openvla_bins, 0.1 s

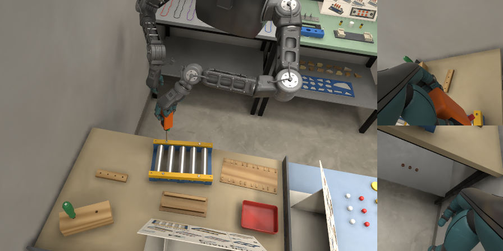R -158 -202 1605, 16 29 94, -48 86 -18, 23, tips 15 20 124, 15 73 126, 6 43 74, -10 40 66. L -94 -46 1262, -7 65 75, 86 -34 38, 36, tips 16 -19 125, 24 -70 125, 7 -70 126, -10 -43 56. Base. Camera 1211, 6 -63 -78

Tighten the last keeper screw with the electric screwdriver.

128 128 128 128 128 128 62 128 128 128 128 128 128 128 128 128 128 128 128 128 127 127 128 128 128 55 128 128 128 128 128 128 128 128 128 128 128 128 128 128 128
